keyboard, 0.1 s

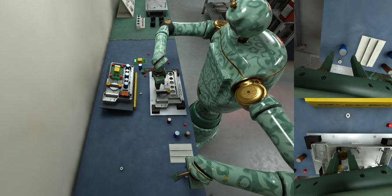R 56 697 547, 1 100 1, -24 -1 97, 25. L 183 731 53, 0 100 0, -1 0 100, 47. Base. Camera 819, -1 84 55, 100 1 0

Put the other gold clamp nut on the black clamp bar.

R> d1 f8 s5 x11
